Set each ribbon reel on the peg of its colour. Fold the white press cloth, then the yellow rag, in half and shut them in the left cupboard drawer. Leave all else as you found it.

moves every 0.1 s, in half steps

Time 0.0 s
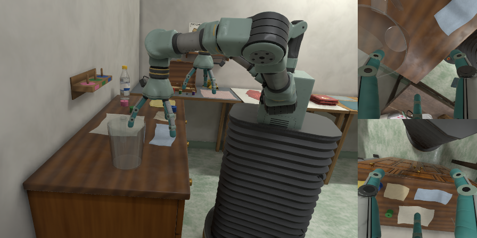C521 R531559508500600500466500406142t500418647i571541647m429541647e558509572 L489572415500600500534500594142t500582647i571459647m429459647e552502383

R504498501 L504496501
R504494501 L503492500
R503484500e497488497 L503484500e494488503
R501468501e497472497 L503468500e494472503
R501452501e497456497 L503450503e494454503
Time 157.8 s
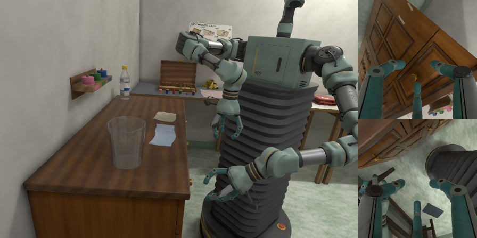C521 R554593456500600500586500551059t500462647i532519647m467519646e511511507 L540629408425565512468481407061t500539646i533481646m467480646e651567405

Lt500499500
hold
hold
hold
hold
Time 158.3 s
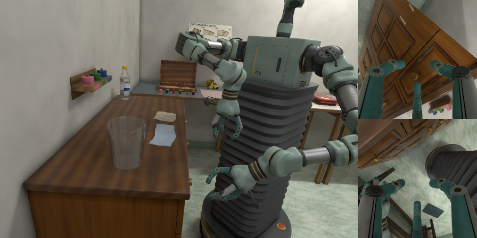C521 R554593456500600500586500551059t500462647i532519647m467519646e511511507 L542629408426566513468482407060t500538646i533481646m467481646e652566404

hold
L503498503
hold
hold
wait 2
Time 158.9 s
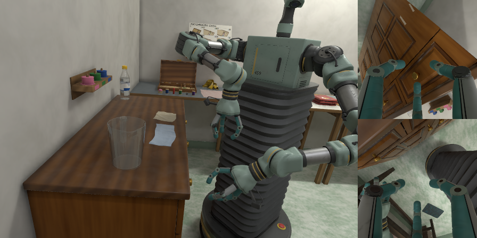C521 R554593456500600500586500551059t500462647i532519647m467519646e511511507 L542629408426565513468482407060t500538646i533481646m467481646e652566404

hold
hold
hold
hold
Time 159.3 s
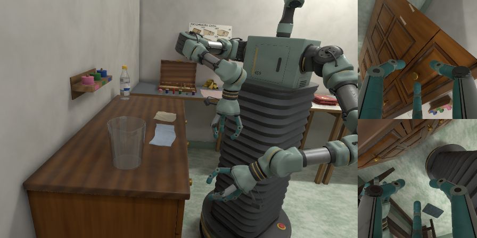C521 R554593456500600500586500551059t500462647i532519647m467519646e511511507 L542629408426566513468482407060t500538646i533481646m467481646e652566404

hold
hold
hold
hold
hold
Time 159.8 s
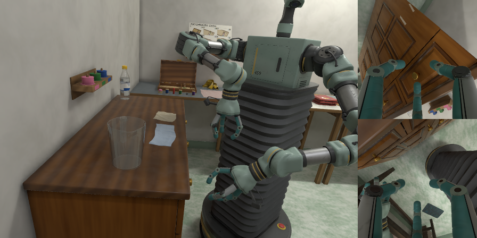C521 R554593456500600500586500551059t500462647i532519647m467519646e511511507 L542629408426566513468482407060t500538646i533481646m467481646e652566404

done
